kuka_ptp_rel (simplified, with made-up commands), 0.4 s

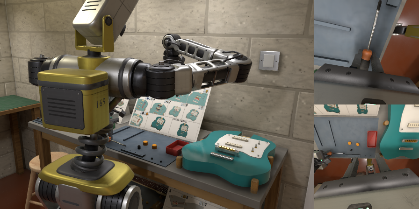R joints 94 44 -74 118 -78 105 76, 361 -151 261, 0 0 -100, 0 -100 0, 50. L joints 87 41 -116 119 -107 67 157, 339 148 17, 0 0 -100, -97 26 0, 26. Torso joints 466. Base. Camera -687 -487 503, 90 34 -26, 36 -93 1

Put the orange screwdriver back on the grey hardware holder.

R: PTP_REL {A1 0.44, A2 -1.09, A3 -3.09, A4 0.99, A5 -0.92, A6 -2.81, A7 1.11}
R: GRIP(45.9)
L: PTP_REL {A1 -0.30, A2 -0.14, A3 -0.17, A4 -0.27, A5 -0.35, A6 -0.17, A7 0.12}
L: GRIP(44.4)
